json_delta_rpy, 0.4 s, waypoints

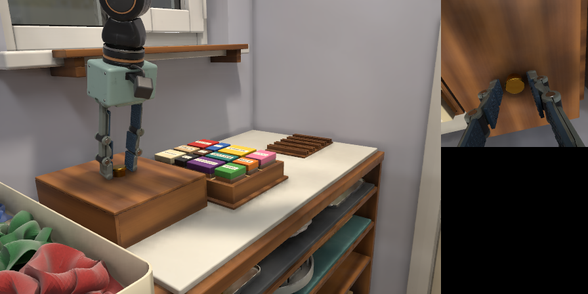R 654 311 882, 24 0 -97, 0 100 0, 40. Camera 112 670 1080, 62 -74 -27, -77 -64 -3

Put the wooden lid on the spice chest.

{"arm": {"position": {"x": -0.1, "y": 0.1, "z": 0.0}, "grip": 0.12}}
